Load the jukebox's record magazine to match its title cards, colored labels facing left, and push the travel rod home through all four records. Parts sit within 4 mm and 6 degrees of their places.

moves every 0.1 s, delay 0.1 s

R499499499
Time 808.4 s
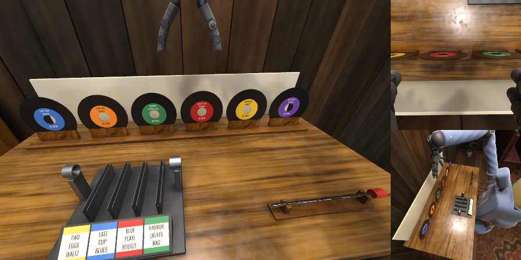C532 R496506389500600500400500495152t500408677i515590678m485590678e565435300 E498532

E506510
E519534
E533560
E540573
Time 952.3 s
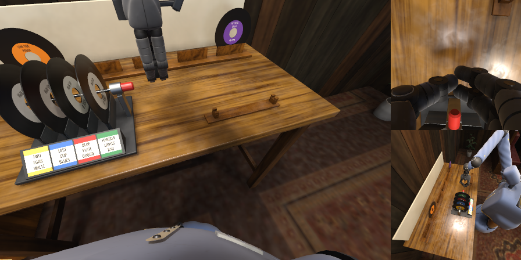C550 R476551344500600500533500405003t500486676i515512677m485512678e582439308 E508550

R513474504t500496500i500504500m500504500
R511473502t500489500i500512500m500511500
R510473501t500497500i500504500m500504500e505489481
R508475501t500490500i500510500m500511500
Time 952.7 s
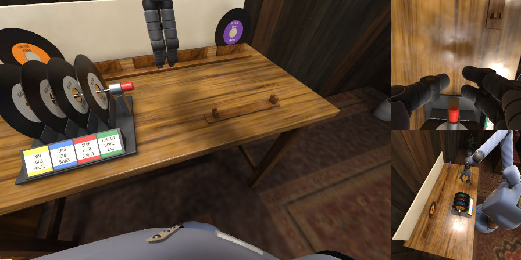C550 R482540346499600500533500406023t500477676i515522678m485521678e586436300 E508550

R506479501t500496500i500504500m500504500
R503485501t500489500i500511500m500511500
R501490500t500483500i500517500m500517500
R500495499t500477500i500523500m500523500
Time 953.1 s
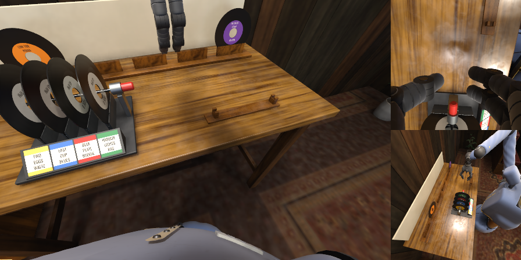C550 R484533347499600500533500406041t500467676i515531678m485531678e587433296 E508550

Rt500474500i500526500m500526500
Rt500474500i500527500m500527500
Rt500475500i500527500m500527500
Rt500473500i500522500m500525500
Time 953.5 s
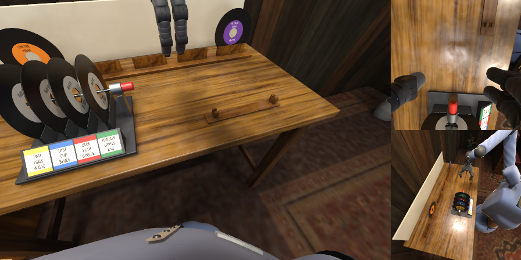C550 R485532347500600500533500406105t500436677i515563679m485563679e587433296 E508550

Rt500479501i500523499m500523499
Rt500485499i500516499m500515499
Rt500494499
Rt500497499
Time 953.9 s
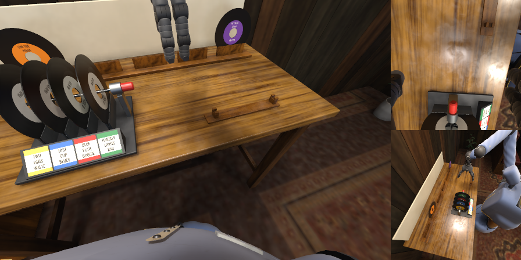C550 R485532347500600500533500406152t500410677i515590678m485590678e587433296 E508550

hold
hold
hold
hold
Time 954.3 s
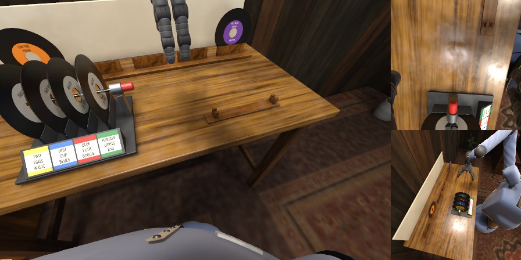C550 R485532347500600500533500406152t500408676i515591678m485591678e587433296 E508550

hold
hold
hold
hold
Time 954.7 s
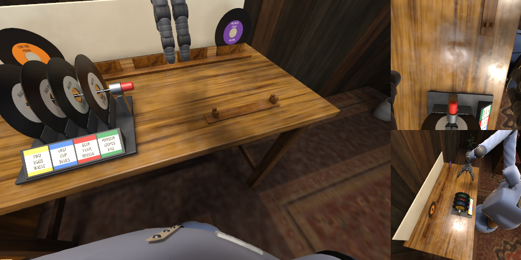C550 R485532347500600500533500406152t500408676i515591678m485591678e587433296 E508550

hold
hold
hold
hold
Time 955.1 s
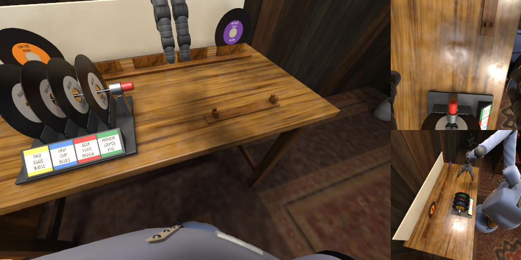C550 R485532347500600500533500406152t500408676i515591678m485591678e587433296 E508550

done
